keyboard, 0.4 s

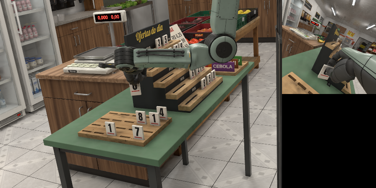R -86 449 1457, -7 92 39, 35 -35 87, 0, tips 24 67 141, 28 88 151, 7 42 110, -13 46 71. Base. Camera 1391, -4 32 95, 99 13 0

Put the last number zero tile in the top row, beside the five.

> d29 r49 w40 k1 q6
